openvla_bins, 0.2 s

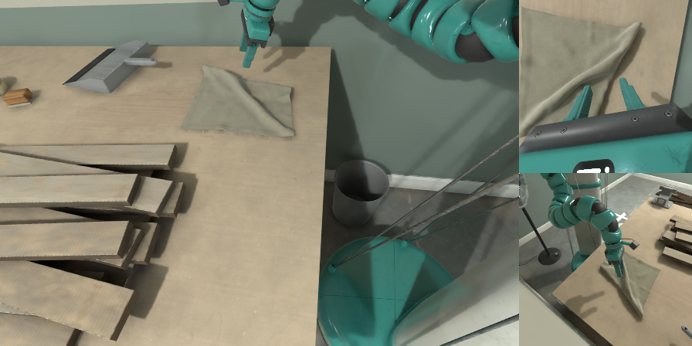R -39 -322 751, -29 43 85, -17 -90 40, 50. Camera 1318, -9 -61 -79

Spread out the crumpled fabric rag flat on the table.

150 136 119 138 114 107 116
